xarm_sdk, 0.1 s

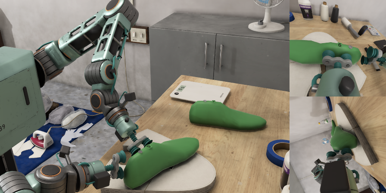R 572 -56 98, 45 87 -21, -10 -19 -98, 40. L 585 31 94, 81 -33 -49, -38 -93 0, 40. Camera 944 -610 637, -42 78 -46, 89 45 -4
right.set_servo_cartesian([571.6, -56.2, 97.9, -102.3, 0.1, -27.2])
right.set_gripper_position(850)
left.set_servo_cartesian([585.1, 30.8, 93.5, 179.9, -60.8, -22.3])
left.set_gripper_position(850)

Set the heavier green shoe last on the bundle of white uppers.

right.set_servo_cartesian([523.5, -63.4, 105.8, -102.8, 0.1, -22.4])
left.set_servo_cartesian([579.8, 56.3, 114.4, 179.9, -60.9, -24.9])
